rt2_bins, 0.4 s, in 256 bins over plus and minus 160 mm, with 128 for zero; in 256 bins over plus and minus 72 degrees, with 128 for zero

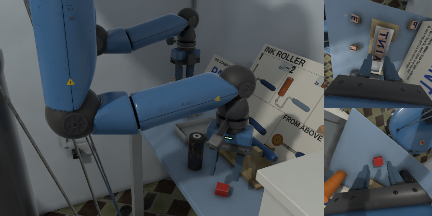R 370 -252 71, 0 0 -100, -72 69 0, 46. L 492 200 108, -2 0 -100, 100 4 -2, 32. Base. Camera 7 -707 526, 36 81 -46, 92 -40 1

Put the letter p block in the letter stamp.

0 128 128 128 128 128 128 130 151 159 145 128 128 176 152 128 128 128
